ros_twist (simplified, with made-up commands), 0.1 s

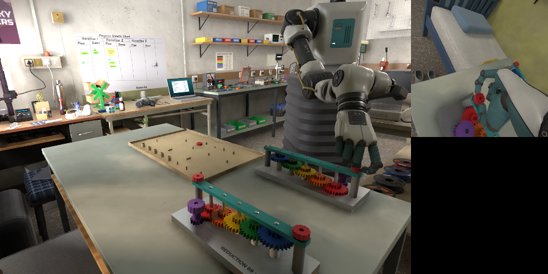R 653 -206 908, 0 -2 -100, 97 -25 0, 5, tips 6 33 107, 28 60 108, 6 45 71, -10 42 62, -21 40 56. Base. Camera 1184 -528 1160, -95 -4 -30, -4 100 -3

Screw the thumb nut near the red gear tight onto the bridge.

twist: {linear: {x: 0.000, y: 0.000, z: 0.000}, angular: {x: 0.00, y: 0.00, z: 0.00}}
gripper: {position: 0.000}
thumb: {thumb_x: 0.014, thumb_y: 0.000, thumb_z: 0.001}
index: {index_x: -0.016, index_y: 0.006, index_z: 0.002}
middle: {middle_x: 0.000, middle_y: 0.000, middle_z: 0.000}
ring: {ring_x: 0.000, ring_y: 0.000, ring_z: 0.000}
little: {little_x: 0.000, little_y: 0.000, little_z: 0.000}
cmd_vel: {linear: {x: 0.000, y: 0.000}, angular: {z: 0.00}}
